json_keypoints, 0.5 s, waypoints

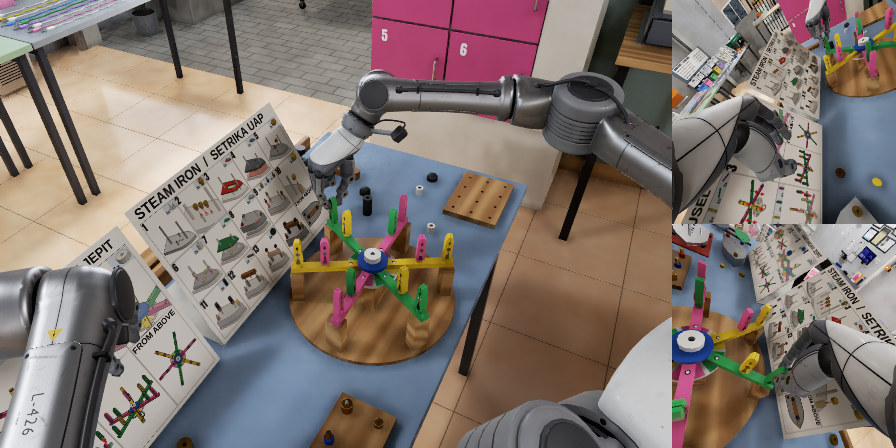R 732 101 150, 0 0 -100, 2 100 0, 0, tips 17 40 134, 17 63 135, 7 49 68, -11 47 60. L 484 533 244, 0 0 -100, -92 40 0, 32, tips 15 -27 134, 25 -75 135, 7 -75 135, -11 -44 71. Base. Camera -8 464 804, 68 -34 -66, -46 -89 -2
{"right": {"points": [732.2, 101.5, 270.5, 731.7, 90.9, 150.5, 732.2, 110.9, 150.4], "thumb": [16.7, 39.6, 134.2], "index": [17.2, 62.8, 135.0], "middle": [7.0, 48.8, 68.1], "ring": [-10.8, 46.7, 60.4]}, "left": {"points": [483.6, 532.6, 363.7, 459.9, 543.0, 243.6, 507.8, 522.1, 243.8], "thumb": [14.6, -26.5, 134.2], "index": [25.3, -74.8, 135.1], "middle": [6.7, -75.2, 135.4], "ring": [-10.8, -43.6, 71.4]}, "base": [0.0, 0.0, 0.000]}

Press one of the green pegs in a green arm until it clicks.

{"right": {"points": [731.9, 101.1, 270.5, 731.4, 90.5, 150.6, 731.9, 110.5, 150.5], "thumb": [17.8, 51.6, 129.9], "index": [18.8, 50.9, 130.5], "middle": [6.9, 48.9, 68.1], "ring": [-10.7, 46.1, 60.5]}, "left": {"points": [483.2, 532.6, 363.8, 459.8, 542.9, 243.8, 507.5, 522.1, 243.9], "thumb": [14.4, -25.8, 134.2], "index": [25.3, -74.0, 135.1], "middle": [6.7, -75.6, 135.4], "ring": [-10.8, -43.6, 71.5]}, "base": [-0.1, 0.2, 0.000]}
